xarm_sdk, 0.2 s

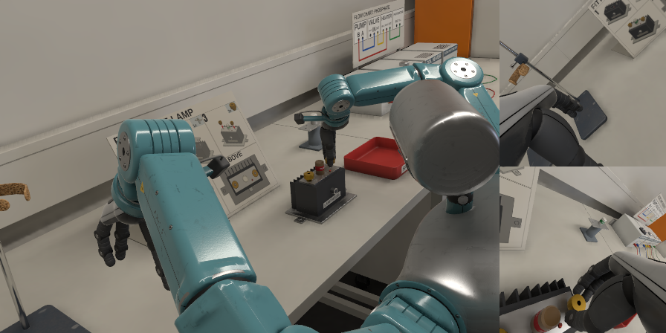R 570 -286 112, 1 0 -100, 57 -82 0, 22, tips 16 27 124, 23 65 125, 6 65 125. L 429 398 232, 0 0 -100, -100 0 0, 96, tips 15 12 123, 21 -106 124, 4 -106 125. Base. Camera -86 704 603, 64 -67 -39, -75 -65 -10
right.set_servo_cartesian([570.2, -285.6, 112.3, -180.0, -0.4, 35.0])
right.set_gripper_position(198)
right.move_thumb(15.6, 27.5, 124.2)
right.move_index(23.3, 65.0, 124.9)
right.move_middle(6.0, 64.8, 124.6)
left.set_servo_cartesian([428.7, 397.9, 232.4, -180.0, 0.1, -90.0])
left.set_gripper_position(850)
left.move_thumb(15.1, 12.0, 123.1)
left.move_index(21.2, -105.7, 124.2)
left.move_middle(4.1, -106.2, 125.3)
base.move(0.0, 0.0, 0.0)

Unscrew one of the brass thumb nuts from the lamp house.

right.set_servo_cartesian([570.7, -285.0, 112.3, -180.2, 0.0, 7.5])
right.set_gripper_position(95)
right.move_thumb(16.6, 39.5, 121.2)
right.move_index(23.3, 60.0, 123.9)
right.move_middle(6.0, 60.8, 123.6)
left.set_servo_cartesian([428.9, 397.8, 232.0, -180.0, 0.0, -90.0])
